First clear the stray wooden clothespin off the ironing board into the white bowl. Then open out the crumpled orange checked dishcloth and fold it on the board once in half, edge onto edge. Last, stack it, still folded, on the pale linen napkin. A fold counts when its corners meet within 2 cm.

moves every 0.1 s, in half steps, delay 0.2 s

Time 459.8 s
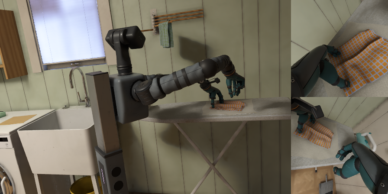C513 R611584577501600500574499567028t515525624i524569626m506569626r490540566l479539559e559534502 L605613639512599494428504430089t516507623i524403625m506403625r490460566l479460559e514559617

L490462498t500498501
L484454497500502500500t500498500
L470454493500504502500
L460456491502508502500
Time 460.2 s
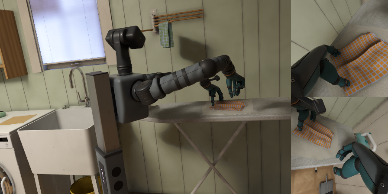C513 R611584577501600500574499567028t515525624i524569626m506569626r490540566l479539559e559534502 L605608639512599494428504430087t515505624i524403625m506403625r490460566l479460559e514556619

L448454488502512504500
L433452482502514506500
L425454481502516508500
L419460479502518508500
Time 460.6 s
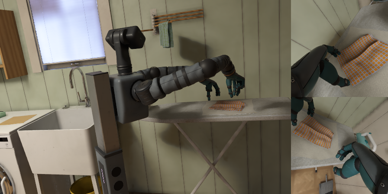C513 R611584578500600500574499567028t515525624i524569626m506569626r490540566l479539559e559534502 L598598637510599495425504434085t516504624i524403625m506403625r490460566l479460559e506548633

L413466479502518506500
L409470481502516506500
L409472483502516506500
L411472481502516506500e447476530
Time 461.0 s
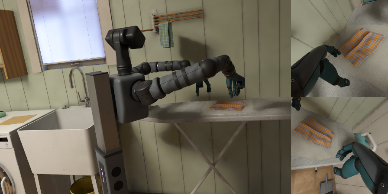C513 R611584577500600500574499567028t515525624i524569626m506569626r490540566l479539559e559534502 L581589633505600497417503444085t516504624i524403625m506403625r490460566l479460559e494541647

L425478483502514506500e457482522
L446484488502510506500e472492513
L468490493502506504500e486498507
Le496500502
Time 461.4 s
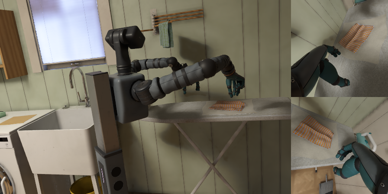C513 R611584578500600500574499567028t515525624i524569626m506569626r490540566l479539559e559534502 L562583629502600499411502454085t516504624i524403625m506403625r490460566l479460559e481537654

hold
hold
hold
Rt508503500i500507501m500502500
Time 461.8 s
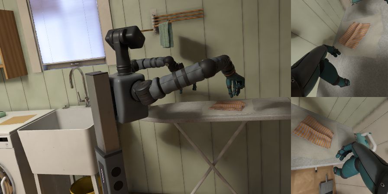C513 R611584578500600500574499567028t515525624i524569626m506569626r490540566l479539559e559534503 L558582629501600500410501456085t516504624i524403625m506403625r490460566l479460559e478536655

Rt533517496i501523500m500516503r500497508l500499503
Rt549537482i503553488m500540502r497515541l499501519
Rt542553466i502558478m499567487r492563552l490527542
Rt513559457i501542478m498563476r493597526l480571531
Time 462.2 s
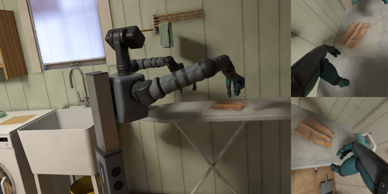C513 R611584578501600500574499567033t537534624i525585626m506579628r490538572l479539561e559534502 L558582629500600500410500456085t516504624i524403625m506403625r490460566l479460559e478536655

Rt490544466i500520485m498541475r496583494l481576507
Rt485524481i500509492l489554483
Rt493507496i500507493m500506494l499517489
Rt496502500m500502498r499508492l501507493
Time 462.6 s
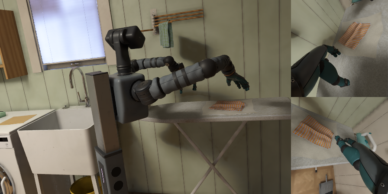C513 R611584578501600500574499567030t562599577i527638603m505650605r483634608l460610596e559534502 L558582629500600500410500456085t516504624i524403625m506403625r490460566l479460559e478536655

R496506508
R495514522498500498500t498501499
R496526542
R494538558498500496500
